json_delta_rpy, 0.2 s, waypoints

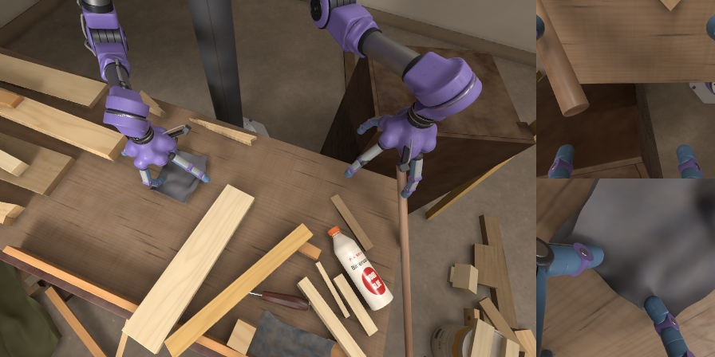R 448 -330 762, 1 0 -100, 74 -67 0, 69, tips 0 -44 178, 146 0 158, 0 44 179, -146 0 158. L 736 258 892, 0 0 -100, 0 -100 0, 195, tips 0 110 179, 110 0 179, 0 -110 179, -110 0 179. Camera 922 -193 1500, -38 19 -90, 40 92 3

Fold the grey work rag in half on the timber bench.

{"right": {"position": {"x": -1.3, "y": -0.4, "z": -3.5}, "rotation": {"roll": 0.1, "pitch": 0.2, "yaw": 0.0}, "grip": 0.34, "thumb": {"thumb_x": 0.0, "thumb_y": 1.5, "thumb_z": -0.5}, "index": {"index_x": -2.0, "index_y": 0.0, "index_z": 1.5}, "middle": {"middle_x": 0.0, "middle_y": -3.5, "middle_z": -1.1}, "ring": {"ring_x": 2.0, "ring_y": 0.0, "ring_z": 1.5}}, "left": {"position": {"x": 0.2, "y": -0.3, "z": -0.1}}}
